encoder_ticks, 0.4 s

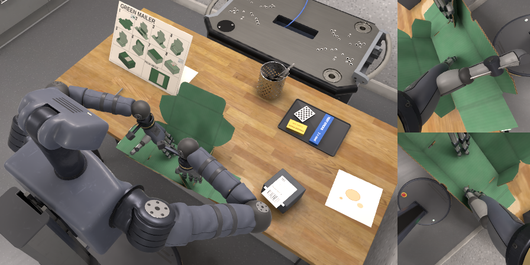R joints 56 37 -83 119 67 -94 67, 302 -108 836, -70 -16 -70, 68 15 -72, 29, tips 55 104 74, 28 143 97, 4 153 102, -18 145 98, -40 123 85. L joints 50 41 -78 107 59 -72 -13, 414 137 780, -7 40 -91, -21 89 41, 96, tips 122 -2 32, 27 -144 97, 4 -160 94, -18 -145 98, -39 -123 85. Torso joints 707. Base. Camera -102 -491 2063, 45 32 -83, 59 -81 0
2680,2472,1106,3399,2814,977,2809,29,55,104,74,28,143,97,4,153,102,-18,145,98,-40,123,85,2620,2509,1158,3261,2723,1234,1898,96,122,-2,32,27,-144,97,4,-160,94,-18,-145,98,-39,-123,85,707,0,0,2048

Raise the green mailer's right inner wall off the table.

2705,2607,1137,3428,2842,1002,2636,28,55,104,74,27,144,96,4,153,101,-18,145,98,-40,123,85,2627,2491,1142,3241,2723,1200,1897,96,122,0,31,27,-144,97,9,-151,106,-18,-145,98,-39,-123,85,707,0,0,2048
